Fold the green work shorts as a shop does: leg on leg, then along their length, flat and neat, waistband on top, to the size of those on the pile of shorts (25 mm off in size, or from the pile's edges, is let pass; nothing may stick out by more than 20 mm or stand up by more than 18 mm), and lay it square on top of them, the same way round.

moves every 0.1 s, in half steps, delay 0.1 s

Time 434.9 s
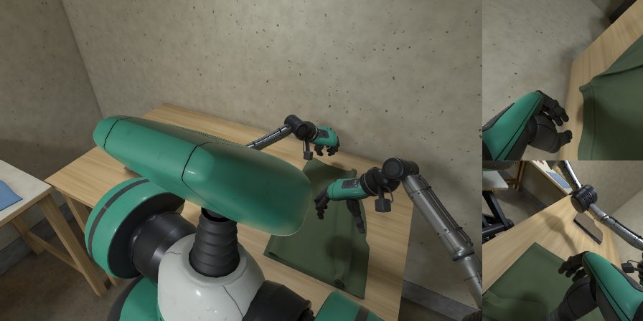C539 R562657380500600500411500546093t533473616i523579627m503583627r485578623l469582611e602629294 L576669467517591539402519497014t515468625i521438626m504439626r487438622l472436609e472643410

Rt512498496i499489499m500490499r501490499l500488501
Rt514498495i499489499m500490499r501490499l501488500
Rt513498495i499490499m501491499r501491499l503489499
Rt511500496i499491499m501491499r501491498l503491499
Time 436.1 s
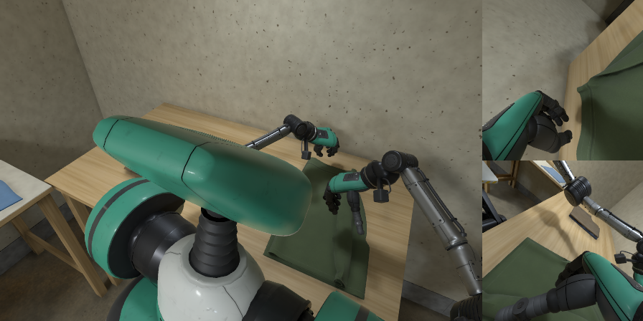C539 R566657388501600498413502550059t581476597i521550623m505551622r488550618l474553607e601629299 L575669466517591538402518501014t515468625i521438626m504439626r487438622l472436609e472643410

R526512559497510495500t510502491 L495506494498510501500
R525514561497512495500t509499489 L496508493499510503500
R528518562499512494500t509499489e477490548 L496512493499510503500
R528524562499512494500t507502492e476490549 L496514493499512503500
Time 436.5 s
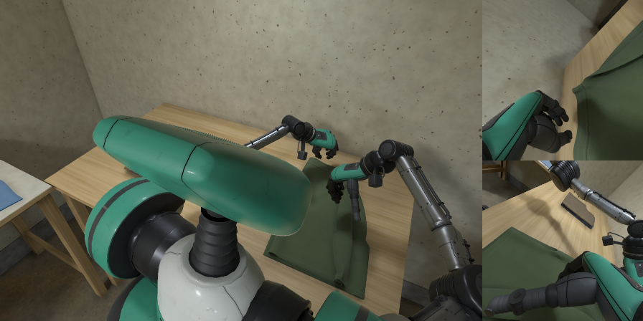C539 R572660401504600495417506556055t594480586i521550623m505550622r488550618l475552607e597628310 L574671465518592536402516508014t515468625i521438626m504439626r487438622l472436609e472643410

R525526561499512494500t507502491e473492548 L495516494497512504500
R522532556499512494500t507500490 L496520493497512504500
R521530554499512494500 L497518495499512503500
R521532550497512495500t505501492 L497518495499512503500
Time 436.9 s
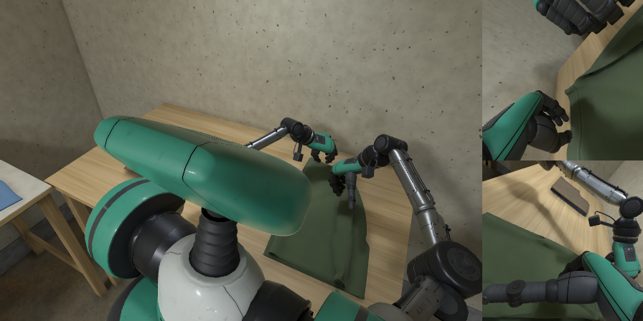C539 R577666413507600493423510563048t604487577i521550623m505550622r488550618l475552607e591627321 L574675464519592533402515517014t515468625i521438626m504439626r487438622l472436609e472644410

R519532546499512494500t506501488 L495518496499510503500
R516536539499512494500t506501488 L495520496499508503500
R513538534497510495500t505503491 L495522496498506501500
R511540530497508495500t504503493 L498522496
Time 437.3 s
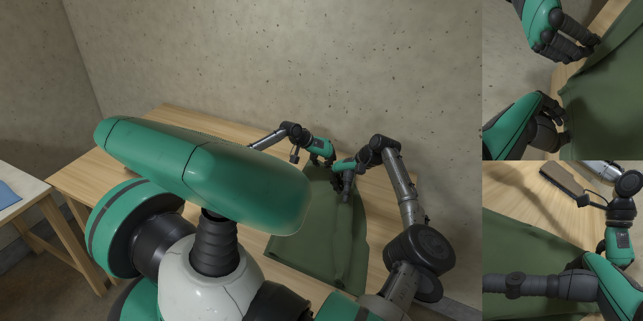C539 R581674422509599490429514569046t611489565i521550623m505550622r488550618l475552607e583627330 L573679463520593531404513523014t515468625i521438626m504439626r487438622l472436609e473644409

R509542527500506496500 L498522496
R507540521500504496500 L498522496
R506536515498504496500 L498520496
R503520510 L499512498
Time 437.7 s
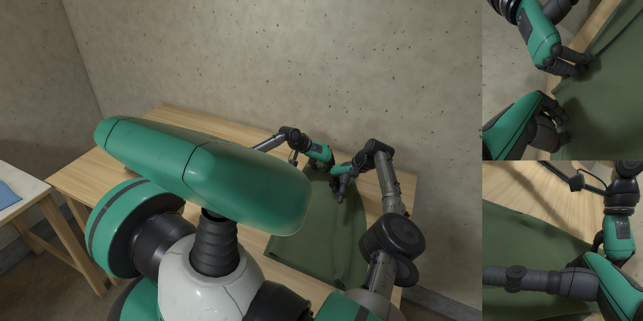C539 R583682427511599488432517572044t614491559i521550623m505550622r488550618l475552607e573628338 L573684462521593530404513524014t515468625i521438626m504439626r487438622l472436609e472647408

hold
hold
hold
R500500500
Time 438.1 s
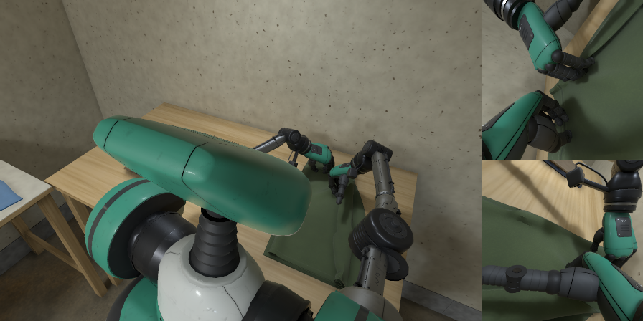C539 R583684428512598487433518572044t614491559i521550623m505550622r488550618l475552607e569627341 L573685462521593531404513524014t515468625i521438626m504439626r487438622l472436609e472647408

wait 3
L498502501
hold
Li500501500
Li500501499
R500502500 Lt501501500
R498506501 L500504500
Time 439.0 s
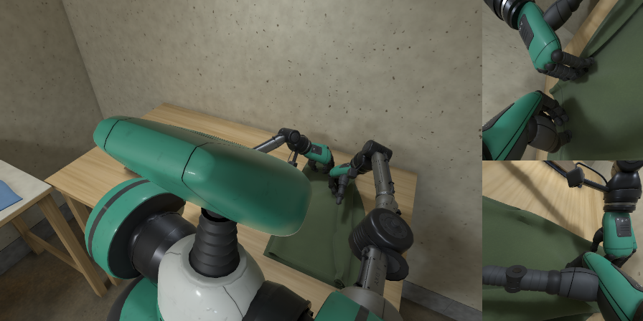C539 R583684428512598487433518572044t614491559i521550623m505550622r488550618l475552607e569627341 L572685462521593531404513524013t515467624i521439625m504439626r487438622l472436609e472647408

R498508501
R500506500 L499506498
R504504498
R506504495
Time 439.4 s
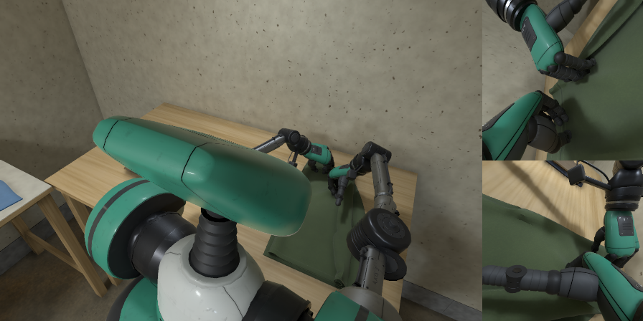C539 R583686428512598487433518572044t614491559i521550623m505550622r488550618l475552607e568628341 L572686462521593531404514524013t514467624i521439625m504439626r487438622l472436609e472647408

R508502494
R510500493 Lt502502501i500500501
R510500493
R510500493 Lt503502501
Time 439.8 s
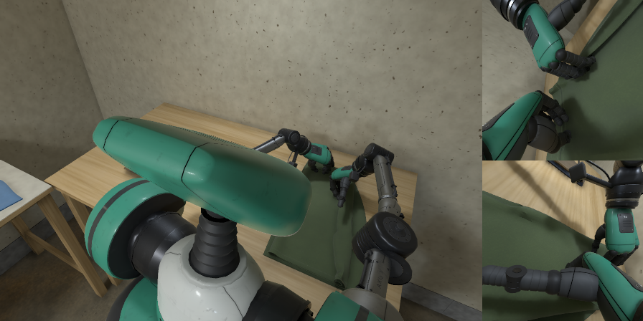C539 R585686426512598487433518572044t614491559i521550623m505550622r488550618l475552607e571629340 L572686462521593531404513524013t514467624i521439625m504439626r487438622l472436609e472647408

R512500492
R513500491 Lt503503500
R511500490
R511500490
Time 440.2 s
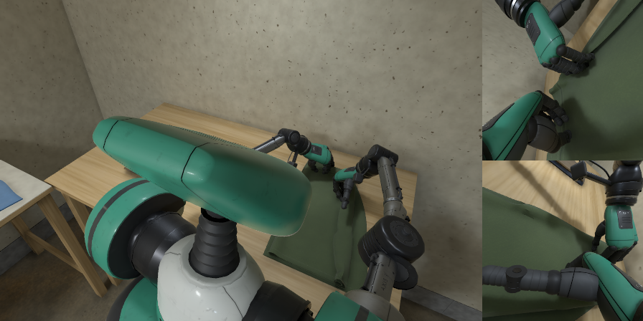C539 R587686425512598487433518572044t614491559i521550623m505550622r488550618l475552607e573629338 L572685462521593531404514524013t514467624i521439626m504439626r487438622l472436609e472647408

R510500488 Lt503503501i500499500
R510500488
R507500492
R507500492
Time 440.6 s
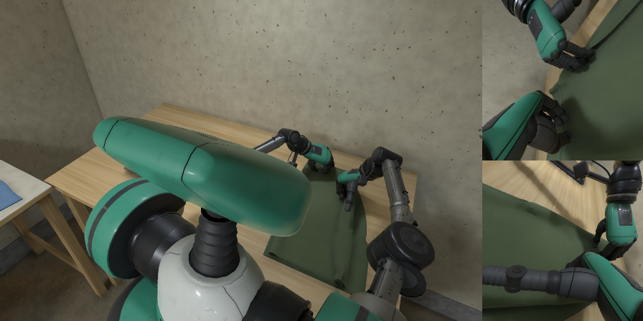C539 R589686422512598487433518572044t614491559i521550623m505550622r488550618l475552607e577630335 L572685462521593531404514524014t515468624i521439625m504439626r487438622l472436609e472647408

R505500493 Lt504503501i501499500
hold
hold
L500506500i500499500
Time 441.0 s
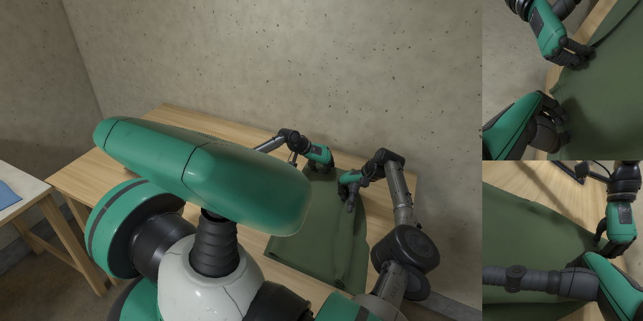C539 R590686421512598487433518572044t614491559i521550623m505550622r488550618l475552607e579631333 L572685462521593531404514524014t515468624i522439625m504439626r487438622l472436609e472647408

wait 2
R503500496
R506500490
R510500488 Li500498501
R508500489e515496486
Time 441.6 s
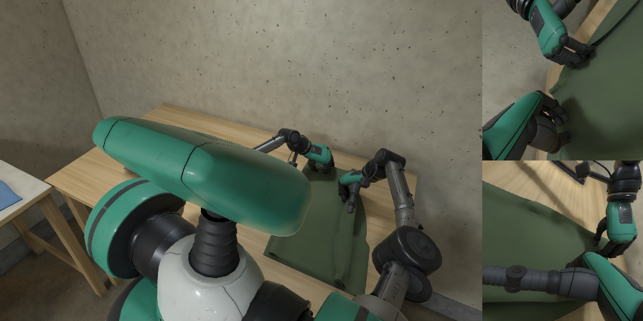C539 R590686420512598487433518572044t614491559i521550623m505550622r488550618l475552607e580631332 L572685462521593531404514524014t515468624i521439625m504439626r487438622l472436609e472647408

R505500488e515496486
R507500487
R510500488 Lt503503502
R510502488 Li499499500
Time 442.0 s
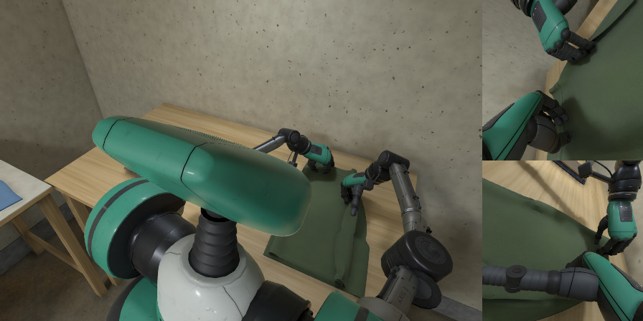C539 R592686418512598487433518572044t614491559i521550623m505550622r488550618l475552607e583631329 L572685462521593531404513524014t515468624i521438626m504439626r487438622l472436609e472647408

R508502489
R506502490
R505500493 Li500499500
Lt503504500
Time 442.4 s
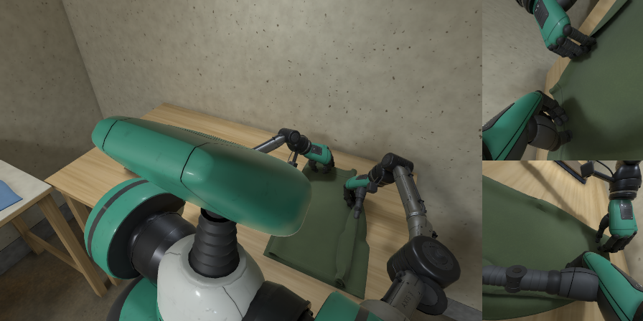C539 R594686415512598487433517572044t614491559i521550623m505550622r488550618l475552607e585631326 L572685462521593531404513524014t515468625i520438625m504439626r487438622l472436609e472647408

Li501499500
hold
hold
hold
R505500493500502500500 Li500500501
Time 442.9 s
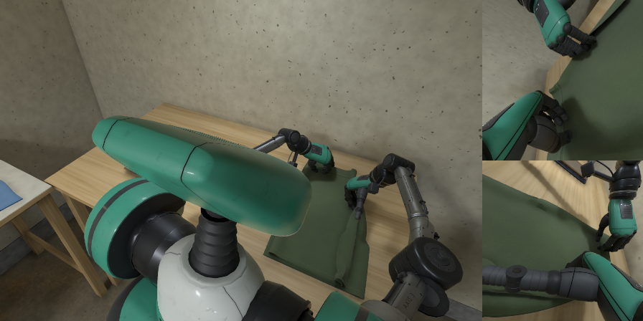C539 R594686415512598487433517572044t614491559i521550623m505550622r488550618l475552607e586632326 L572685462521593531404513524014t515468624i521438625m504439626r487438622l472436609e472647408

R509500486
R513500482500502500500
R511500483500502500500
R511500481 Li500499500
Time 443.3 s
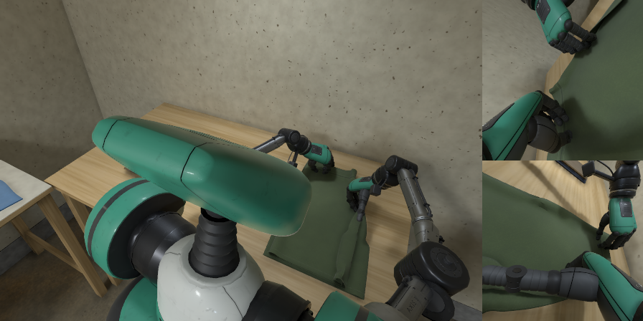C539 R595686413512598487434518573044t614491559i521550623m505550622r488550618l475552607e588632323 L572685462521593531404514524014t515468624i521439626m504439626r487438622l472436609e472647408

R509500482500502500500
R507500483500504500500
R504500482 Li500499500
R502502483498502501500 Lt502503501
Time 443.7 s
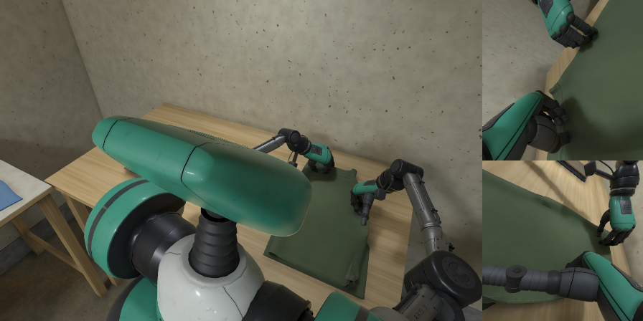C539 R597686409512598487435518574044t614491559i521550623m505550622r488550618l475552607e591633319 L572685462521593531404514524014t515468624i521439626m504439626r487438622l472436609e472647408

R502502483498502501500
R502500481 Li500499500
R501500479500502500500 Lt502503500
R499500480
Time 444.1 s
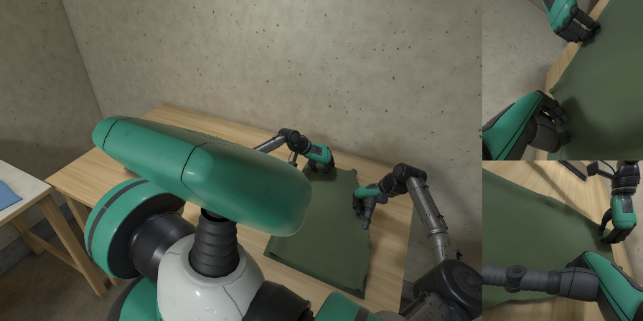C539 R598686405512598487436518575044t614491559i521550623m505550622r488550618l475552607e594633314 L572685462521593531404514524014t515468625i521438625m504439626r487438622l472436609e472647408

R499500480500502500500
R496500479
R496500479499502503500
R494502480
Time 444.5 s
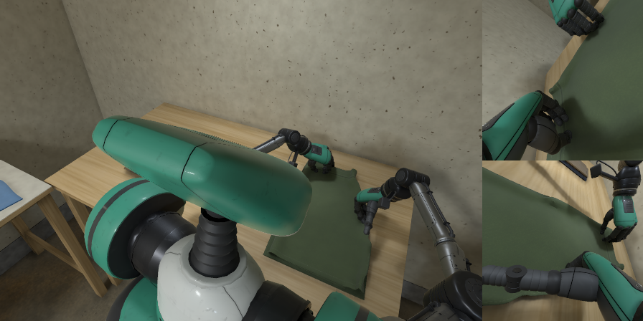C539 R597686401512598487437518576044t614491559i521550623m505550622r488550618l475552607e596634309 L572685462521593531404514524015t515468624i521438625m504439626r487438622l472436609e472647408

R494502480500502500500e510494477 Li501500500
R495500487 Lt503503501
hold
hold
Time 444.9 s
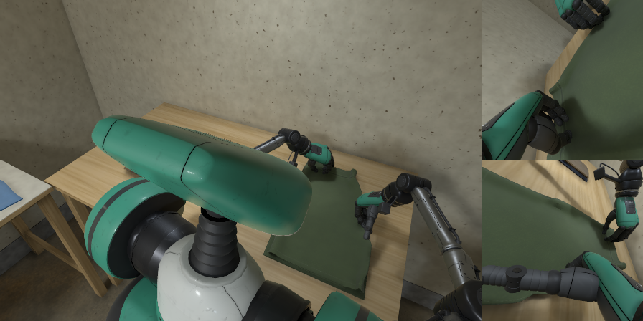C539 R596686397511598487438517577044t614491559i521550623m505550622r488550618l475552607e598633304 L572685462521593531404514524014t515468624i521438625m504439626r487438622l472436609e472647408

hold
hold
Lt503503502i499500500
R501494502 L500500500
R501480502e489506501 L500484500e506486490
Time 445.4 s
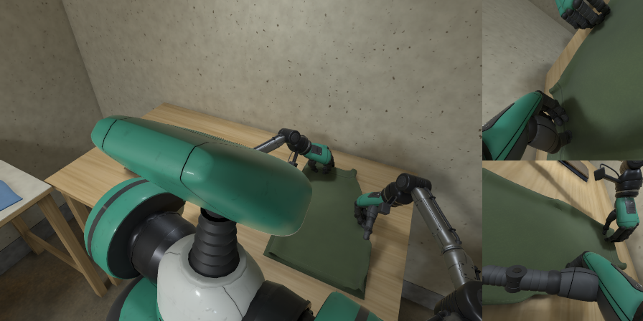C539 R596686397511598487438517577044t614491559i521549623m505550622r488550618l475552607e598633304 L572685462521593531404514524014t515468625i521439625m504439626r487438622l472436609e472647408

R501460502502500499500e479502502 L500464500t502502501e512466480
R500446500e472488503 L499444498502500499500t501501500e517450476
R498444496e472478507 L498440496t498498499e517444476
R498452496e474474507 L499450498e516444478
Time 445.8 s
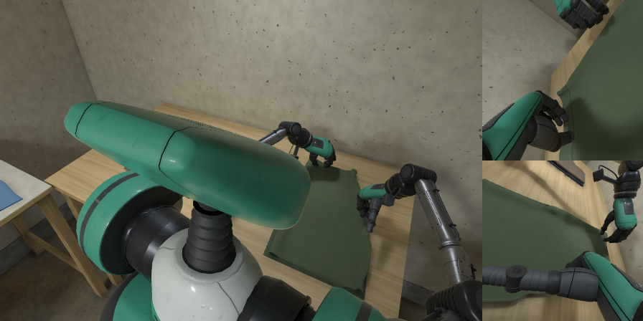C539 R597678397511599488438517577044t614491559i521549623m505550622r488550618l475552607e595633305 L573678462521593531404514524017t517470626i521439625m504439626r487438622l472436609e475641405

R500458500e477472507 L500458500t498498499e515444481
R499464503e477470507 L500464500e515444481
R501464502e477468507 L498462501e517438480
R500462500e475466508 L500462500e519432479
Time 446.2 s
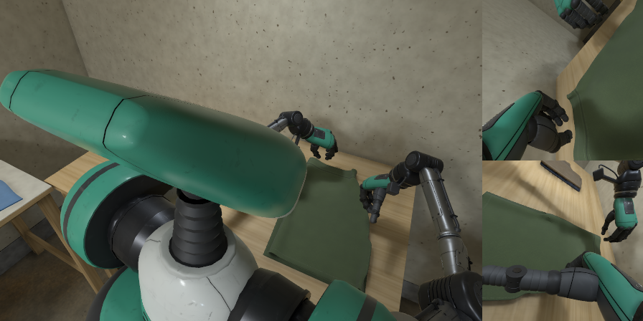C539 R596668397511599487438517577044t614491559i521549623m505550622r488550618l475552607e590627306 L572668462521593531404514524014t515468625i521439625m504439626r487438622l472436609e478629401

R499462498e475468508 L500462500e521428480
R499470498e473472509 L499472498501500502500e525420478
R498486501498500501500e474482511 Le527424482
Re484496508
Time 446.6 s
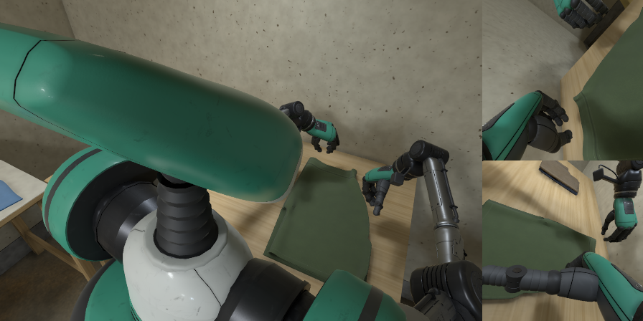C539 R596660397511599487438517577044t614491559i521549623m505550622r488550618l475552607e584620308 L572661462521593531404513524014t515468624i521439625m504439626r487438622l472436609e482613396

R500504500 L500506500
hold
L502494504500500500500
hold
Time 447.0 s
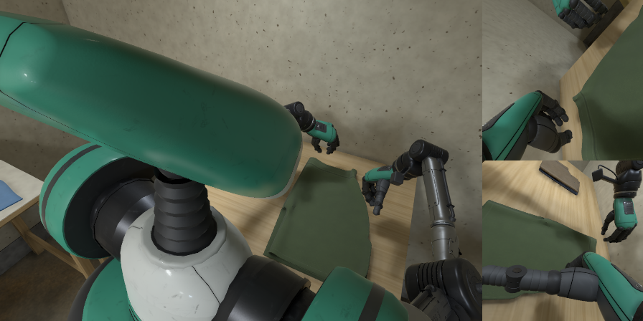C539 R596661397511598486438517576044t614491559i521549623m505550622r488550618l475552607e582620309 L572662462520593531404513524014t515468624i521439625m504439626r487438622l472436609e484609395

B500501496
B499504483
B497509466
B496514451
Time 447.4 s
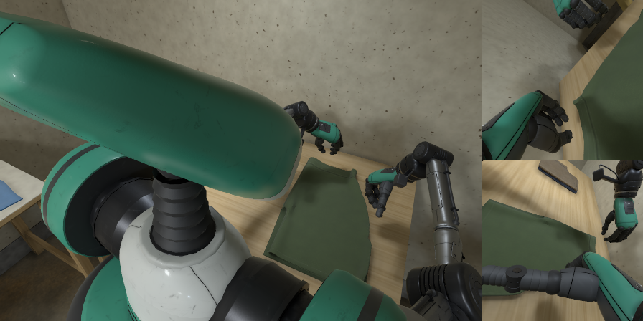C539 R599661393510598486441518579044t614491559i521549623m505550622r488550618l475552607e582620307 L577661459521593530405513527014t515468624i521439625m504439626r487438622l472436609e486608395

B496516440
B495517434
B495517434
B496516441
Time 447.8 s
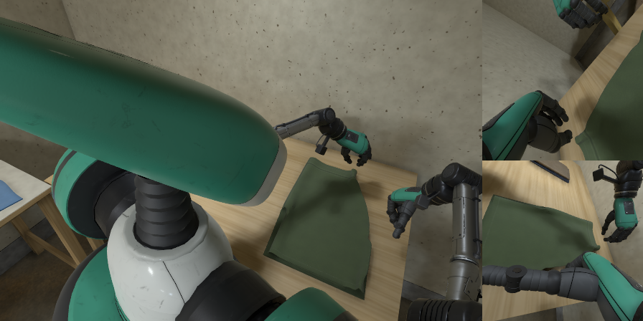C539 R607661373508598484455518588044t614491559i521549623m505550622r488550618l475552607e576620293 L597661442526593526411513544014t515468624i521439625m504439626r487438622l472436609e496608395

B497513453
B498508469
B499504486
hold
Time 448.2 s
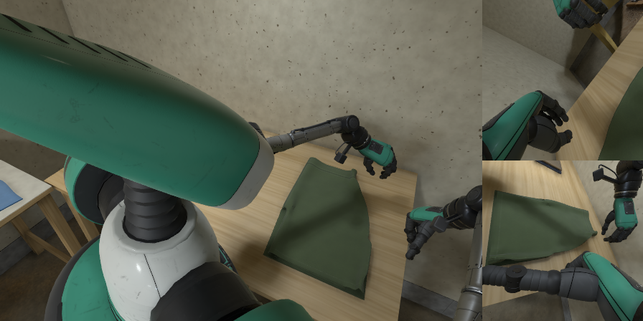C539 R610661359506598484466517592044t614491559i521549623m505550622r488550618l475552607e569620281 L609661429529593523417513554014t515468624i521439625m504439626r487438622l472436609e504608394

hold
hold
hold
R497498503500504500500t490498520i501519504m499519504r499520504l497522504 L486498500500506500500t500503500i500497500m500497500r500497500l500497500
R494500506503506500500t464498546i500540503m499539503r499535504l496535503 L472500501500512503500t500509500i500491500m500491500r500491500l500491500
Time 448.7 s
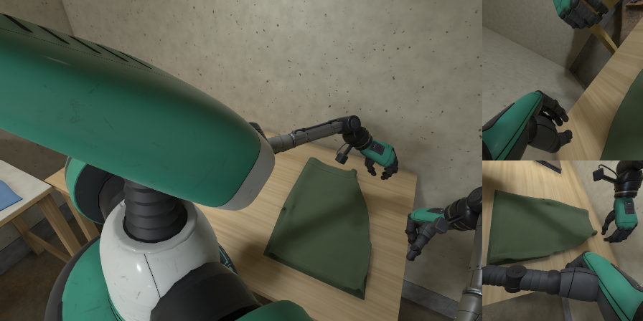C539 R610661359506598484466517593044t614491559i521549623m505550622r488550618l475552607e569620281 L609661428529593523417513554014t515468624i521439625m504439626r487438622l472436609e504608394

R495500509503508500500t434503557i500535502r500531503l499532500 L463502501500516503500t500514500i500486500m500487500r501488500l500488500
R493498510503510500500t418513543i500521499l500518497 L462498499500518503500t500517500i500483500m500487500r501485500l500485500
R492498511503512500500t440513520r501510499l502507498 L458500501500520503500t500518500i500483500m500485500r501488500l500483500
R492500511503512500500t467511504r500506499 L455500501499520504500t500515500i500486500m500484500r500485500l500485499
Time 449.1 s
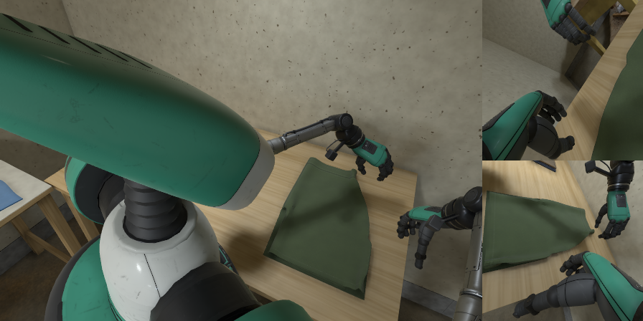C539 R609661361505599485472516595081t549492620i521588626m504588625r487584623l472588610e568621280 L602661429530593520423511563041t515481625i521424625m504426626r488425622l472423610e498617398

R492500511503512500500t490505500 L453500500500522506500
R490500513501514501500t495503500 L452498501500524506500
R489500514503514500500 L449498501500524506500
R488500516503514500500 L449500501500526506500
